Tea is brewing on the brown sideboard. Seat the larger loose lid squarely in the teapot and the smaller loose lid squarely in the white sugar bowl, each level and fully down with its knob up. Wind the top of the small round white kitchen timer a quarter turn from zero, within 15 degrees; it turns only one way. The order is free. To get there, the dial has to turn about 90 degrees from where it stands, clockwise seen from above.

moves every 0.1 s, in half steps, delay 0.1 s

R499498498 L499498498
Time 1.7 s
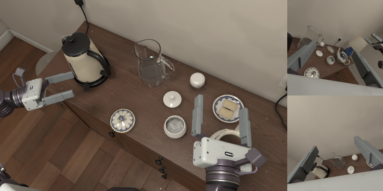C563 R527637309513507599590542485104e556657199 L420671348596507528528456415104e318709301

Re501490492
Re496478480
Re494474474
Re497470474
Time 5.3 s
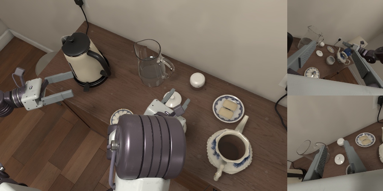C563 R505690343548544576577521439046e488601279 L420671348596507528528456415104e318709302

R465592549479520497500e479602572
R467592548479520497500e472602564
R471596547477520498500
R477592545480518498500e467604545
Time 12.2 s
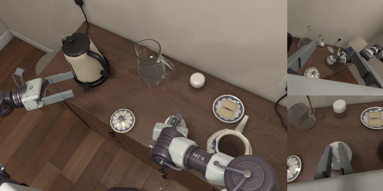C563 R501728336519568571597500474018e537644265 L420671348596507528528456415104e318709301

R498502501512500498500
R499502496516500497500e511526485
R501502492517500496500
R499502493513500497500
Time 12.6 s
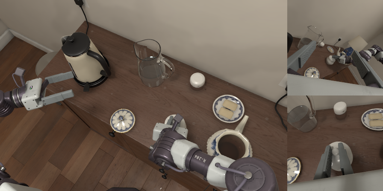C563 R501729336520562576597500474018e539649263 L420671348596507528528456415104e318709301

R501502494
R499500496
hold
hold
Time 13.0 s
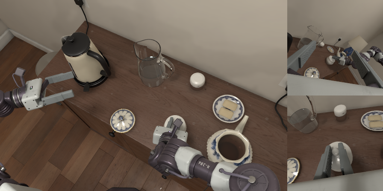C563 R501730336521559578597500474018e540651261 L420671348596507528528456415104e318709301

hold
R500498497500500500515
R500498497500500500513
hold
hold
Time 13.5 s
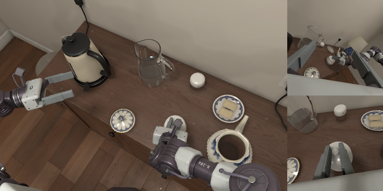C563 R501730336520559578597500474028e540651261 L420671348596507528528456415104e318709301

hold
hold
R497484490
R491460479500498500500
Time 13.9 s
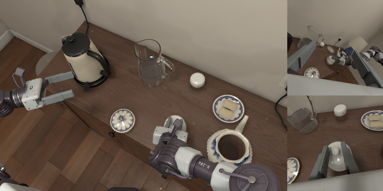C563 R501729335520559578597500474031e540650262 L420671348596507528528456415104e318709301

R470446476500494500500
R437446480500486500500
R411460490499480498500
R396474500499478498500e421450570
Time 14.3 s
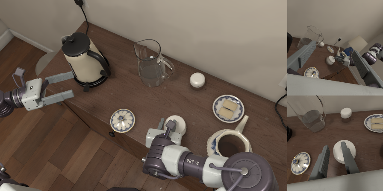C563 R490719331513559580599500484031e532639269 L420671348596507528528456415104e318709301

R390488505497478500519
R390496508497476500500
R391502509497476500500
R396510513500478500500
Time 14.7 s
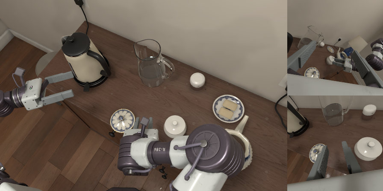C563 R467718334500560580600500500045e517635282 L420671348596507528528456415104e318709301

R401518514500478500500e463540533
R410526517498480501500e482552520
R430526516498484501500e495554512
R455524514501488502500e505546506
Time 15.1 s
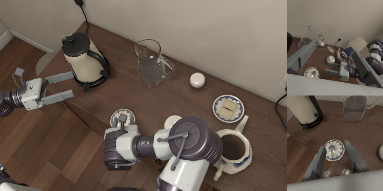C563 R449723338489561578599500514050e510644288 L420671348596507528528456415104e318709302

R474516509e506534501
R491506502
hold
hold
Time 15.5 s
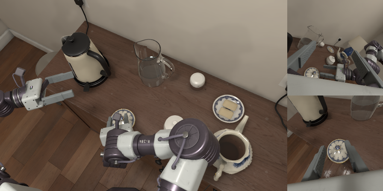C563 R446725339487561579599500516050e510648288 L420671348596507528528456415104e318709302

R499522508
R497544521
R496558527
R498554525500498500500
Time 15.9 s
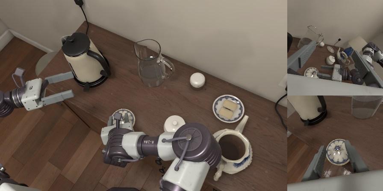C563 R445733343487561578599500516050e512657287 L420671348596507528528456415104e318709302

R497544518e499530498
R497530513
R498520507
R501516504500500500460
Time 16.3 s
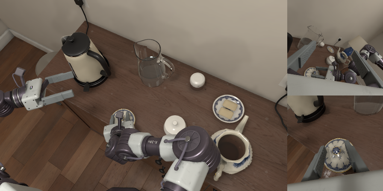C563 R444740347486561578599500517050e512661287 L420671348596507528528456415104e318709301

R500508503500500500460
R501504502500500500460
R499500498500500500460
hold
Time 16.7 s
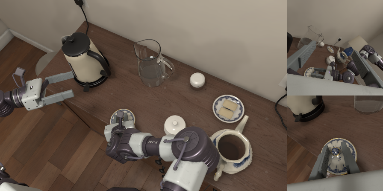C563 R444742347487561578599500517028e511662287 L420671348596507528528456415104e318709301

R500498497
hold
hold
hold
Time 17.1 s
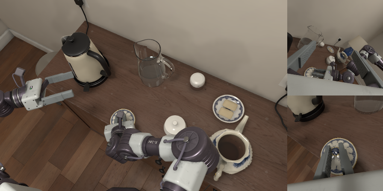C563 R444742347486561578599500517020e511663287 L420671348596507528528456415104e318709301

hold
hold
R506470495
R518440490
R539418484500506500500e524436491
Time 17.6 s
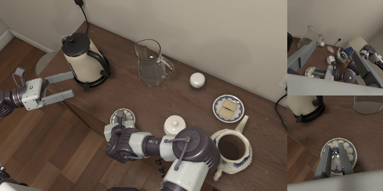C563 R446737347486561578599500517019e514659286 L420671348596507528528456415104e318709301

R559414477500510500500e527422483
R578416472500516500500e529418476
R590428468500518500500e533420468
R597440464502518499500
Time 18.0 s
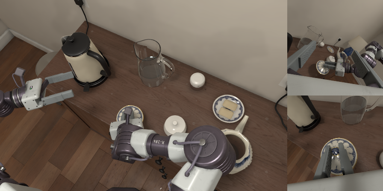C563 R460720341493561579600501508019e520643281 L420671348596507528528456415104e318709301

R603450462502518499500
R606458459500520500500
R608464458500520500500
R611470458500520500500
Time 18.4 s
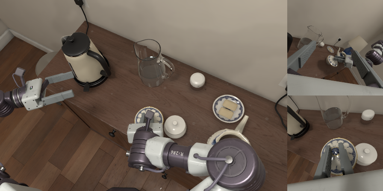C563 R482711334504561579600500495019e532633268 L420671348596507528528456415104e318709301

R612474457500518500500e568488403
R612478457500518500500
R611480455500518500500
R611482455500518500500
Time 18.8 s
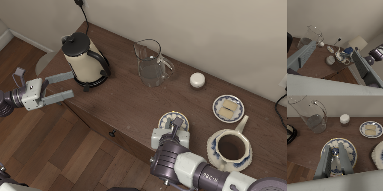C563 R502707327513561578599500484019e542632253 L420671348596507528528456415104e318709301

R611484455500518500500
R605486458500518500500e535518391
R595488461502516499500e523516406
R575490469500512497500
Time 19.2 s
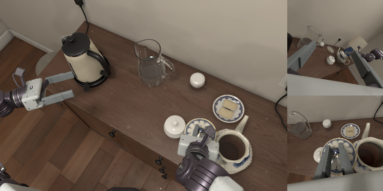C563 R527704317523561576595500470019e554636224 L420670348596507528528456415104e318709301

R556494477499510498500
R531494487500506500500
hold
hold
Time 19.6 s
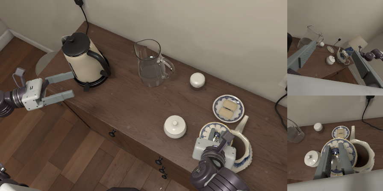C563 R535704315527561575594500466019e555638217 L420671348596507528528456415104e318709301

hold
hold
R522500489
R546502480
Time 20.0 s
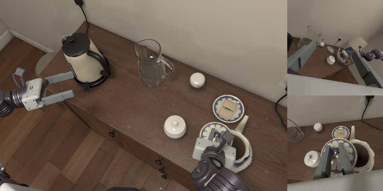C563 R536704314527561574594500466019e555639215 L420671348596507528528456415104e318709301

R561506473
R561510473
R546520480
R527526488
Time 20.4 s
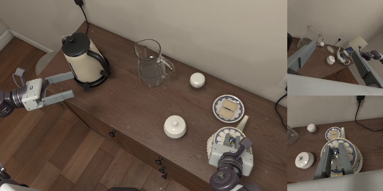C563 R547706310527561575594500466019e556644204 L420670347596507528528456415104e318709301

R509528495500500500500
R500524497
R497520497
R499514498
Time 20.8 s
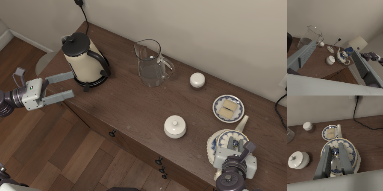C563 R549712309527561574594500466019e556649200 L420671348596507528528456415104e318709301

R499510498
R499506498
hold
hold
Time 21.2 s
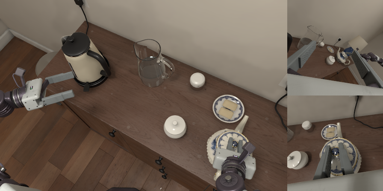C563 R549714309527561575594500466019e556650200 L420671348596507528528456415104e318709301

hold
R499500498500500500515
R499500498500500500511
hold
hold
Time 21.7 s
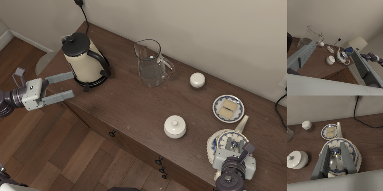C563 R549714309527561575594500466030e556650200 L420671348596507528528456415104e318709301

R499494496e500488503
R494470487500498500500e498478491
R489444486500496500500e495474481
R479432512500488500500
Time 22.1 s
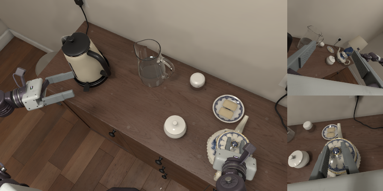C563 R548709308526561575595500468030e555647198 L420670348596507528528456415104e318709302

R474436550500478500500
R472462583498474501500
R470486599500472500540
R470506602500472500540
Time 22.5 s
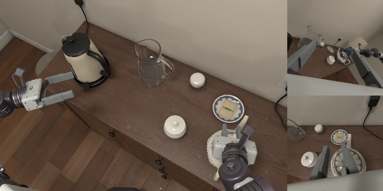C563 R542700323512561578599500484030e556642210 L420671348596507528528456415104e318709301

R472516601500472500540
R472522598502474499540e491506593
R474526597502474499540
R475532596502474499540
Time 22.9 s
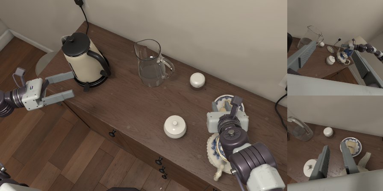C563 R537705344497562579600500504031e554643229 L420671348596507528528456415104e318709301

R475536596500472500540
R475542593500472500538
R476542590502474499500
R478542580503476500500
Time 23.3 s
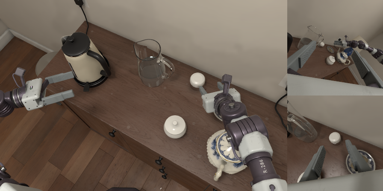C563 R532712361483562576598500521060e550647244 L420671348596507528528456415104e318709301

R479540569503478500500
R485536551502486499500
R489528537502492499500
R496516517
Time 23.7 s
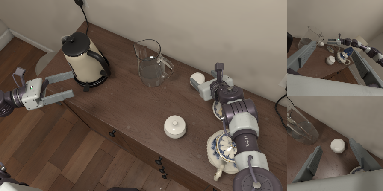C563 R528721376473562574594500535076e540656262 L420671348596507528528456415104e318709301

R500504503500500500500
hold
hold
hold
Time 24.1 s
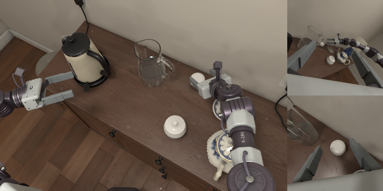C563 R528721377472562574594500535076e539656263 L420671348596507528528456415104e318709301

R496522508
R494546518
R491560523
R492554522
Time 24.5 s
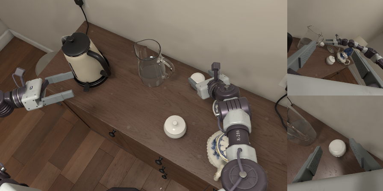C563 R526729380472562574594501535076e535662268 L420671348596507528528456415104e318709301

R494542518
R495530512
R495522507
R498518504
